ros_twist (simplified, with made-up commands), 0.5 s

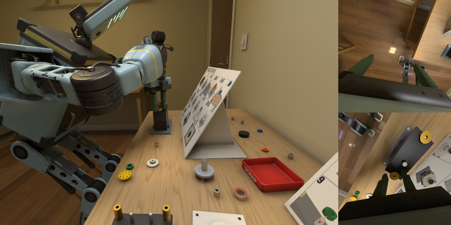R 486 -114 116, -1 1 -100, 65 76 0, 37. L 448 363 248, 0 0 -100, 0 -100 0, 110. Base. Camera 570 -757 297, -6 95 -30, 100 5 -5

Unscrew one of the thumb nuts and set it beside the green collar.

right_twist: {linear: {x: -0.002, y: 0.000, z: 0.000}, angular: {x: -0.01, y: 0.01, z: -1.16}}
right_gripper: {position: 0.037}
left_twist: {linear: {x: 0.000, y: 0.000, z: 0.000}, angular: {x: 0.00, y: 0.00, z: 0.00}}
left_gripper: {position: 0.110}
cmd_vel: {linear: {x: 0.000, y: 0.000}, angular: {z: 0.000}}
